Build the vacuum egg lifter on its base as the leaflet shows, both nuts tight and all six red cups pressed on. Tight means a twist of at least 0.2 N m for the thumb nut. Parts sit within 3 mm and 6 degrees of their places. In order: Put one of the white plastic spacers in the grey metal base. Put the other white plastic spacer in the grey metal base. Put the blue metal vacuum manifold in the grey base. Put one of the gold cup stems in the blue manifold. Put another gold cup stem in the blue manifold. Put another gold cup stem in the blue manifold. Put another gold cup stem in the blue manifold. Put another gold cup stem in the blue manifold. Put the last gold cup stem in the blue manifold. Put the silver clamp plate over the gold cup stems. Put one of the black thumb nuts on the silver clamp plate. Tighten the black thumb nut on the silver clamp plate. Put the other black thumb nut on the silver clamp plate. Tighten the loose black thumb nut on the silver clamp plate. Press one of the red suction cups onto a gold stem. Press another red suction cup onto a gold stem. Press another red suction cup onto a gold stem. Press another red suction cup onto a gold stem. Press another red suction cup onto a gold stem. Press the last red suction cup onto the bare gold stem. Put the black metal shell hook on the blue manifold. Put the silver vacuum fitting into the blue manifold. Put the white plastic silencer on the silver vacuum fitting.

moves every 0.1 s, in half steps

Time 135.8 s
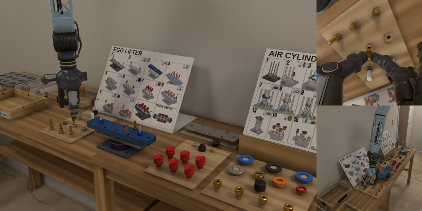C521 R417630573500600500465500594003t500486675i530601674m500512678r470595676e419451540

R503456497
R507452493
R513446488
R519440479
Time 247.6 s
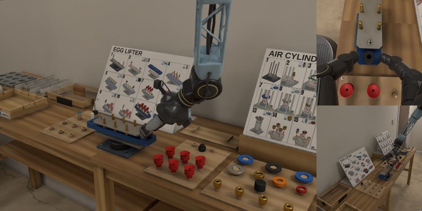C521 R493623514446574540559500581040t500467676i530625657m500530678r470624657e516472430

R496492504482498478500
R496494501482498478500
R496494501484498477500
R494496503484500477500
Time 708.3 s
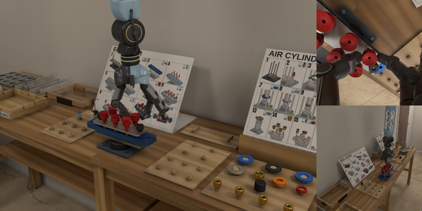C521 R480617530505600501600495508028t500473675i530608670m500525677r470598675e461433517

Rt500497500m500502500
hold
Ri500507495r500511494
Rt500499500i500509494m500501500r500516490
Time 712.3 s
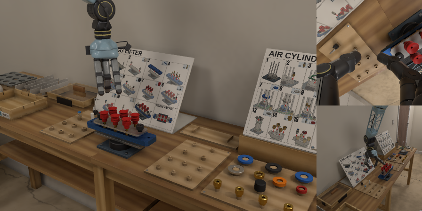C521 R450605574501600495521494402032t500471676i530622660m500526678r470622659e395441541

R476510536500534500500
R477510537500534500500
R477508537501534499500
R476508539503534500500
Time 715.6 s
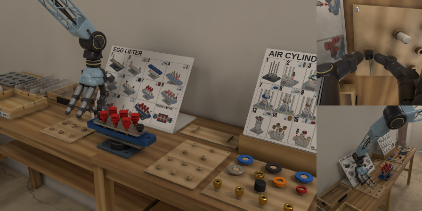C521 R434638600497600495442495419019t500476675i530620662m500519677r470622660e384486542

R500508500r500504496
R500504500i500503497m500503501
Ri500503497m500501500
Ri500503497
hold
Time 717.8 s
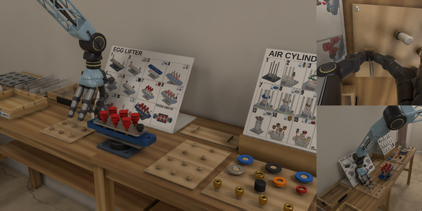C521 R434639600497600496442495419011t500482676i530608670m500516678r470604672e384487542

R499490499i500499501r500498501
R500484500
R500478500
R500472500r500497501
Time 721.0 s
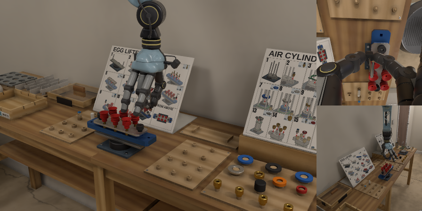C521 R493604524497600496440495420011t500482676i530608671m500516678r470595677e433438533

R495520442e534500487
R496528460
R497534476
R496538490
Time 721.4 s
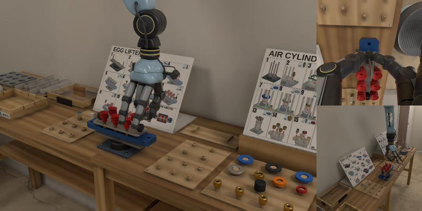C521 R492610515497600496440495420011t500482676i530608671m500516678r470595677e440439531

R497538497e510532505
R497532503
R498526504
R499518501
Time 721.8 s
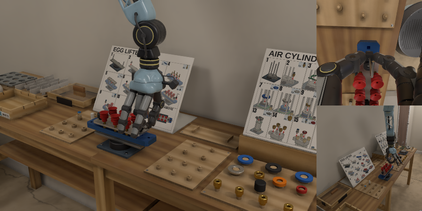C521 R491617515497600495440494420011t500482676i530608671m500516678r470595677e442446532

R500510500
R500506500
R500502500
hold
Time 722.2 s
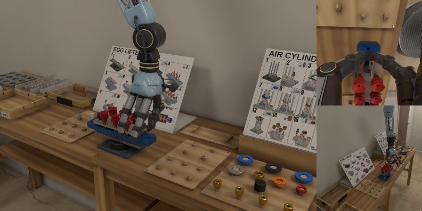C521 R491619515497600496440495420011t500482676i530608671m500516678r470595677e442447532

hold
R500502497
R500506497500498500500
R500510497
R500510500
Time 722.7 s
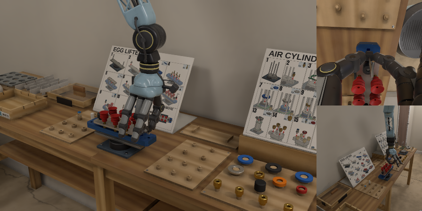C521 R491620515497600496441495419011t500482676i530608671m500516678r470595677e443448531

R499510501
R499508501
R499508499
hold
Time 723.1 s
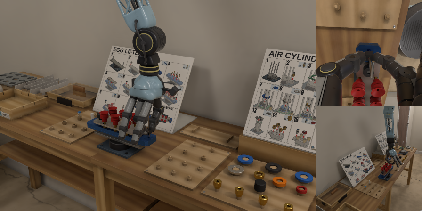C521 R491622515497600496441495419011t500482676i530608671m500516678r470595677e443449531

R501504499
hold
R501504499
Re499504501
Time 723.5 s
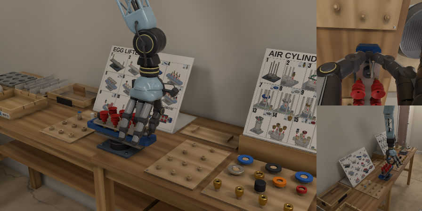C521 R491623515497600496441495419011t500482676i530608671m500516678r470595677e444450531

R499502499
R499502501
R500504500
R500504500
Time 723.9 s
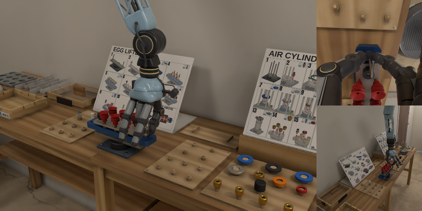C521 R491623515497600495441495419011t500482676i530608671m500516678r470595677e444451532

R500504500
R500504500
R500504500
R501504501t500506498
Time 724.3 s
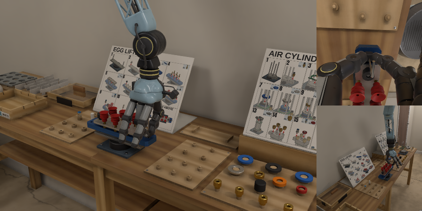C521 R491624515497600495441495419006t500484675i530608671m500513677r470595677e444452532

hold
R500502500
R500502500
R500502500
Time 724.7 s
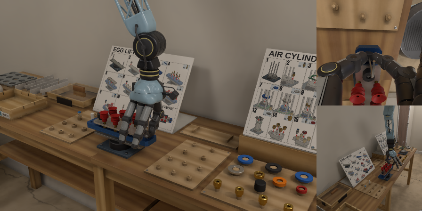C521 R491625515497600496441495419005t500485675i530608671m500513677r470595677e444452532

R500502500
R500502500
R500504500m500490496
Rm500491497
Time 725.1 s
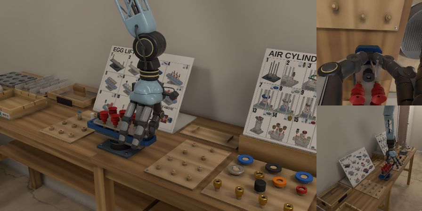C521 R491625515497600496441495419005t500486674i530608671m500514677r470595677e444453531

R500504500
Rm500490497
hold
R500500500
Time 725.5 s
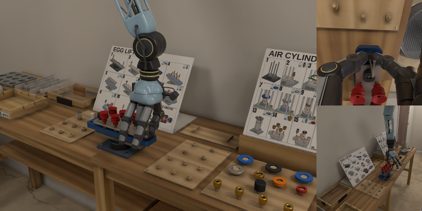C521 R491625515497600496441495419005t500485674i530608671m500514677r470595677e444452531

hold
hold
Rt500506498
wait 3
Rt500504499i500501499m500494498r500502499
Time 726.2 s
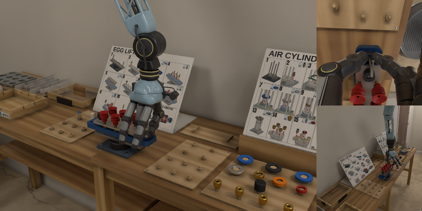C521 R491625515497600496441495419005t500485675i530608671m500513677r470595677e444452532

R500502497t500501500i500502499m500499500r500504498
Rt500499500m500501500
Rt500499500i500503498m500501500r500506497
Rt500498500i500503498m500502500r500506497
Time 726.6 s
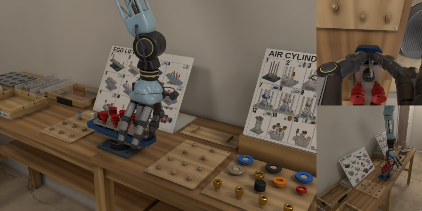C521 R491625515497600496441495419010t500483675i530610669m500516678r470600674e444452531

R500502500t500497500i500504497m500502500r500507496
Rt500494500i500505496m500504500r500509495
Rt500493501i500506495m500506500r500514491
Rt500493501i500506495m500505500r500515490
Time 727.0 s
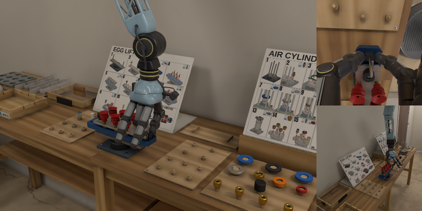C521 R491625515497600496441495419020t500478675i530613667m500521678r470613666e444452531

Rr500512491
Ri500512490m500502500r500508493
hold
Rr500503497
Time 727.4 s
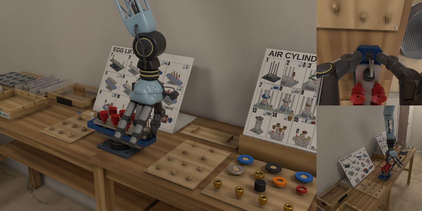C521 R491625515497600496441495419027t500474676i530622659m500524678r470620661e445452531

Ri500504496r500503497
hold
Ri500502498
Ri500503497r500503497
Ri500505496
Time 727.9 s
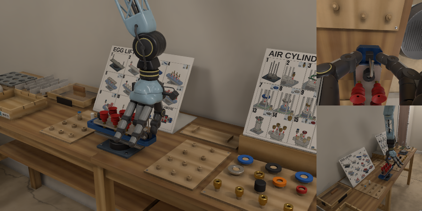C521 R491625515497600496441495419027t500473676i530622660m500524678r470619662e445452531

R499498499r500503497
R499494499i500502498r500503497
R501486501r500503497
R501476501r500503497
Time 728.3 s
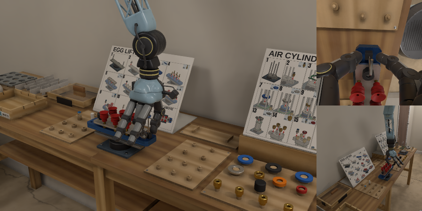C521 R491624515497600496441495419027t500473676i530625657m500524678r470617663e444451531

R501470501
R500464500
R500458500r500506495
R500452500r500506495
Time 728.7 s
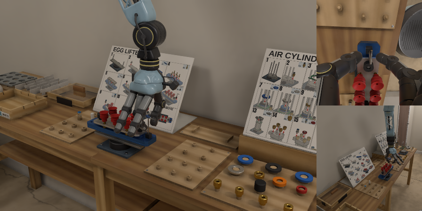C521 R492616515497600496441495419027t500473676i530624657m500524678r470616664e442444531

R499448499
R494446505r500505496e474458502
R485456519r500505496
R472470534r500505496
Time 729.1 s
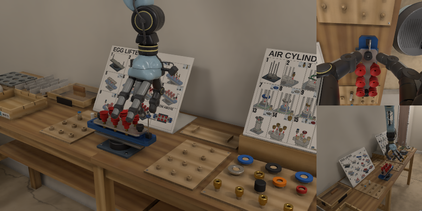C521 R490605517497600496441495419027t500473676i530624657m500524678r470621661e437435531

R457484551r500504496
R447492563e433498522
R444496569r500503497
R445498570r500505496
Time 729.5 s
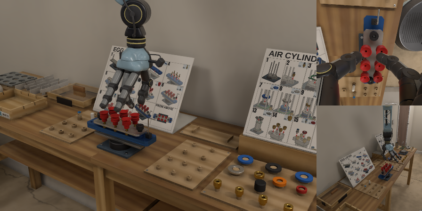C521 R480603529497600496441495419027t500473676i530624657m500524678r470621660e424433535

R448498570e431508517
R448498570r500502498
R448496573
R448496573
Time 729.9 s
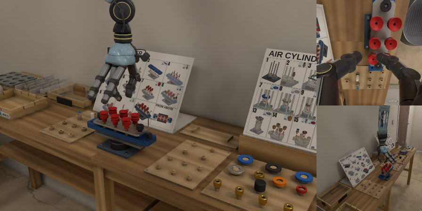C521 R468602545497600495441495419027t500473676i530624657m500524678r470625657e410435539

R448498570e437512512
R447500569
R442508567503498500500
R440518562503496500500e445526508
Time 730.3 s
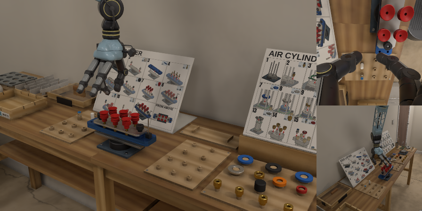C521 R457603560497600496441495419027t500473676i530624657m500524678r470625657e397438541

R439528554500496500500
R437532550500494500500
R437534550
R440532553503496500500
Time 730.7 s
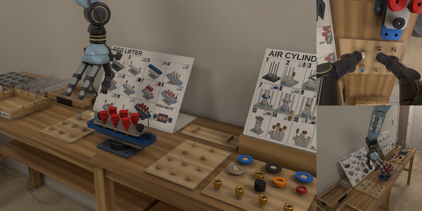C521 R444609571497600495444495417027t500473676i530624657m500524678r470625657e386446542

R440534553500494500500
R440534553500494500500
R442534549501494499500
R448532543503496500500
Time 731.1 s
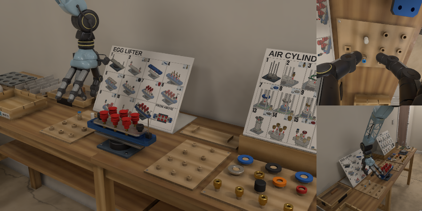C521 R431617582498600495447494415027t500473676i530624657m500524678r470625657e377455543

R453528538501496501500
R461526534e473536498
R469528526
R480534516
